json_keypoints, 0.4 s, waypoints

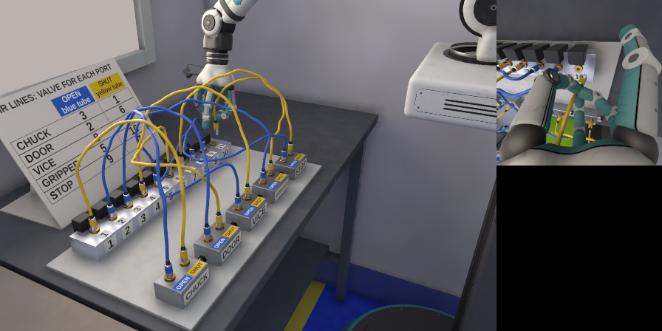R 672 87 977, -4 22 -98, -82 -57 -9, 0, tips 0 -7 133, 89 -29 145, 4 3 131, -6 9 133, -89 -29 145. Base. Camera 51 1040 1442, 42 -77 -47, -88 -47 -1
{"arm": {"points": [677.4, 60.7, 1093.8, 680.5, 92.4, 977.7, 664.1, 81.1, 975.9], "thumb": [0.0, -7.2, 133.2], "index": [89.0, -29.0, 144.9], "middle": [3.7, 3.0, 130.5], "ring": [-6.1, 8.6, 132.9], "little": [-89.0, -28.9, 144.9]}, "base": [0.0, 0.0, 0.000]}

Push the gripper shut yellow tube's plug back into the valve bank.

{"arm": {"points": [676.4, 59.0, 1093.4, 679.8, 90.7, 977.2, 663.4, 79.4, 975.4], "thumb": [0.0, 8.3, 117.3], "index": [89.6, -28.8, 145.0], "middle": [-3.5, -5.1, 120.5], "ring": [3.7, -5.2, 119.4], "little": [-89.6, -28.8, 145.1]}}
